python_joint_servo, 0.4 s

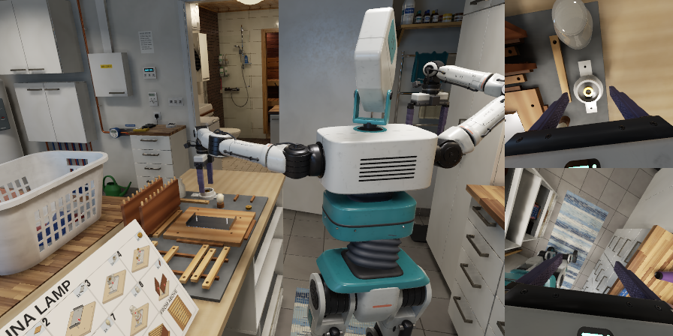R joints -8 122 33 103 -53 103 -150, 350 -369 319, 0 0 -100, 0 -100 0, 128. L joints 96 54 -103 42 -81 87 -122, 535 566 71, 0 0 -100, 95 -32 0, 100. Torso joints 406. Base. Camera -900 454 647, 94 -7 -33, -9 -100 -3
right.servo_j([-0.134, 2.129, 0.583, 1.806, -0.916, 1.792, -2.626])
right.gripper.move(0.128)
left.servo_j([1.667, 0.943, -1.801, 0.729, -1.417, 1.513, -2.122])
left.gripper.move(0.100)
torso.move(0.406)
base.move(0.000, 0.000, 0.000)

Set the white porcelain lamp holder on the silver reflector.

left.servo_j([1.618, 0.946, -1.796, 0.733, -1.410, 1.468, -2.121])
